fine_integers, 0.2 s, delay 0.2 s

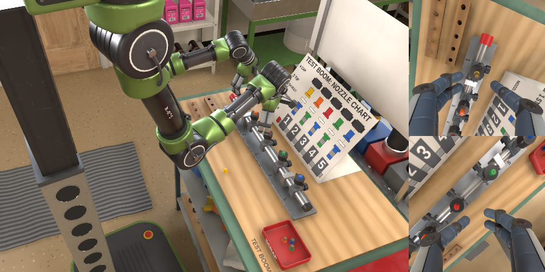R 549 -115 1046, -12 -11 -99, -70 -69 16, 24, tips 0 -21 145, 12 21 147, -12 20 146. L 617 112 1025, 0 -1 -100, 99 11 0, 48, tips 0 33 145, 12 -32 147, -12 -32 147. Base. Camera -94 -806 1904, 36 61 -70, 88 -48 3
54879,-11516,104607,27566,-11563,-949,2444,0,-2114,14509,1151,2070,14681,-1152,2008,14637,61732,11243,102470,20959,23319,-43,4803,0,3292,14508,1151,-3214,14657,-1152,-3227,14686,0,0,0

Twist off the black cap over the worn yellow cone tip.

54916,-10814,104641,27735,-11356,-946,2438,0,-2121,14506,1152,2061,14687,-1152,1999,14684,61741,11900,102005,20812,23470,-36,4816,0,3300,14503,1151,-3267,14646,-1152,-3210,14694,1,3,4
